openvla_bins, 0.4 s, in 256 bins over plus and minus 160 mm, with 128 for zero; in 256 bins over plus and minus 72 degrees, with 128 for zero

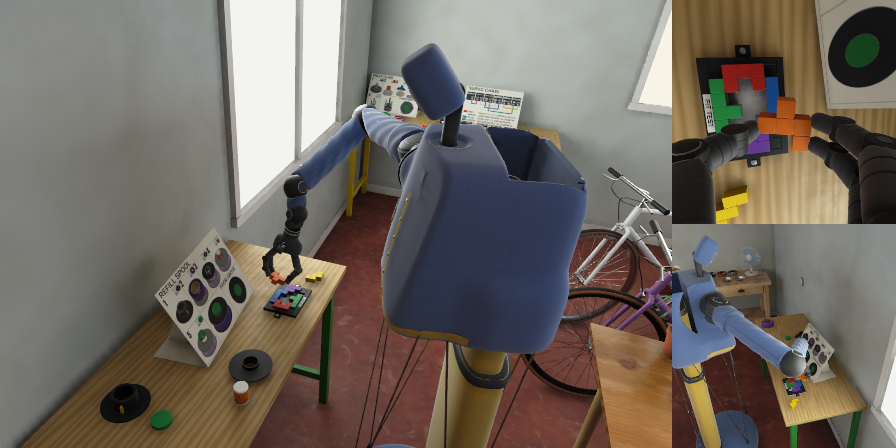R -214 193 1903, -28 87 41, -88 -40 26, 56, tips 0 -39 177, 15 39 178, -15 39 178. Base. Camera 1230, 5 -86 -50

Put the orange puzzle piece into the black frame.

147 161 110 136 129 108 68 128 128 128 128 128 128 128 128 128 128 128 128
